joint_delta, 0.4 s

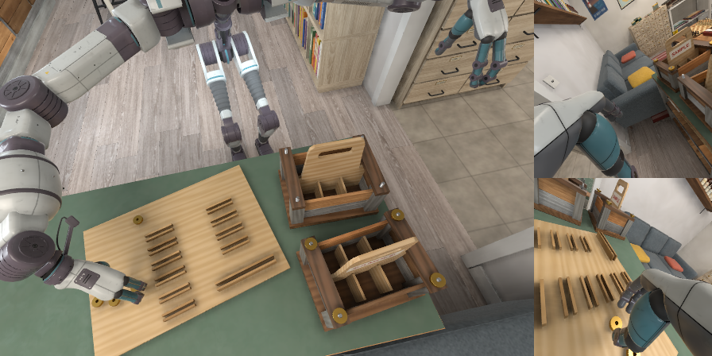R joints 117 63 -85 68 115 -59 -49, 851 -530 796, -1 0 -100, 71 71 0, 40, tips 21 28 153, 34 88 155, 9 88 155. L joints 83 72 -13 110 71 -94 24, 679 498 1046, 0 1 -100, -100 -1 0, 119, tips 21 14 152, 30 -130 154, 6 -130 154. Torso joints 279. Camera 1088 -155 1523, -49 11 -86, 34 94 -7

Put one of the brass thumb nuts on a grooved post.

R494500501500499505498499t500500500i500500500m500501501
